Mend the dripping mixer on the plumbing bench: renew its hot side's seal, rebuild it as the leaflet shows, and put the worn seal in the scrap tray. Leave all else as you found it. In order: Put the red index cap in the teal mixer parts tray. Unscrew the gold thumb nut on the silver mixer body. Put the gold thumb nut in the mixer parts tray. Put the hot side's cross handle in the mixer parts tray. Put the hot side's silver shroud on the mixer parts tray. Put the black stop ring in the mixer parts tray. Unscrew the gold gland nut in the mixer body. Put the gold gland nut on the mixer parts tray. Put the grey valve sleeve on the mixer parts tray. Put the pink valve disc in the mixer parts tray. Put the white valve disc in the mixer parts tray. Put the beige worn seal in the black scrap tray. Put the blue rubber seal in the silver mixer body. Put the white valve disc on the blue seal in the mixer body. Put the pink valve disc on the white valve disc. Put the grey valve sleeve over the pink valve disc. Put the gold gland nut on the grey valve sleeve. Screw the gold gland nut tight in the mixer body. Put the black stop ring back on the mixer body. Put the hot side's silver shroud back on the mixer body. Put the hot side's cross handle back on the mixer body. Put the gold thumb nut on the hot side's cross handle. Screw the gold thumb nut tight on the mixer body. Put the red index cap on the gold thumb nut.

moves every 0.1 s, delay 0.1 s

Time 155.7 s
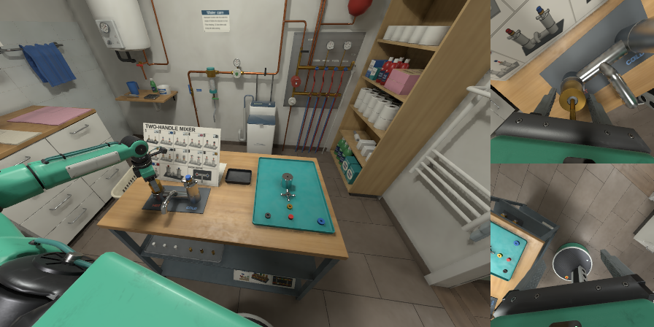C541 R629590279500600500558500418110e658559194 L394645377500600500552500414062e351572296

L500499499501554500500e500497502
L500499499501553500500
L499498499500553500500
L499499498500554501500
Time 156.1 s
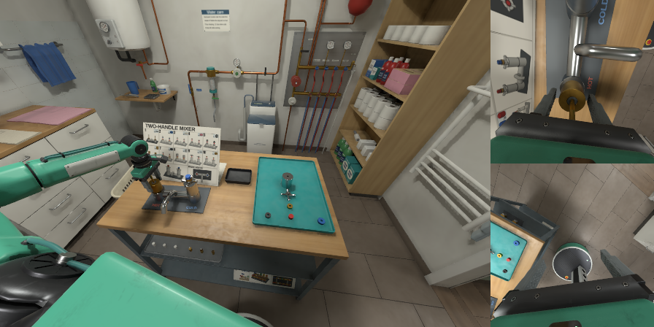C541 R629589279500600500558500418110e658559194 L394644377500600500475500403062e351570297

L500499499500554500500
L500499499500553500500
L500499499500553500500
L500499499500552500500
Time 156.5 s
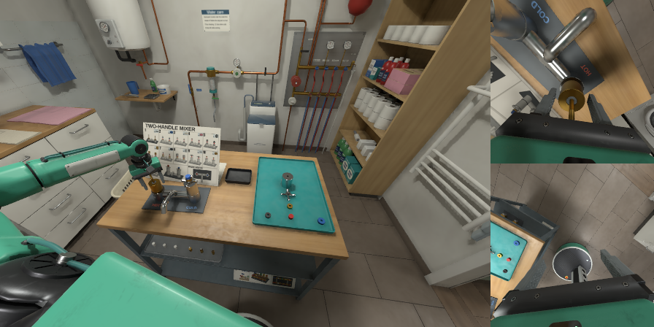C541 R629589279500600500558500418110e658559194 L394644377500600500413500450062e351571297

L500499499500543500500
L500499499500531500500
L500499499500517500500
hold
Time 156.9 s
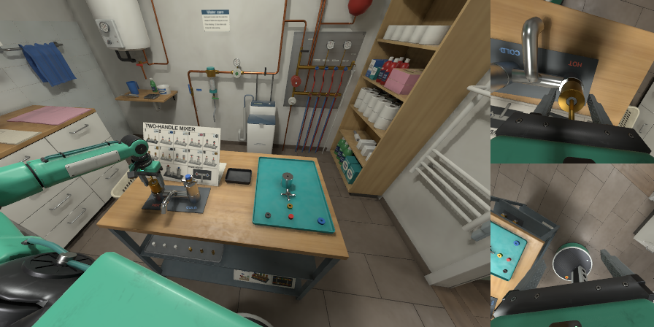C541 R629589279500600500558500418110e658559194 L394644377500600499401500511062e351571297

hold
L500499499501499500493
hold
L500499498500500500493
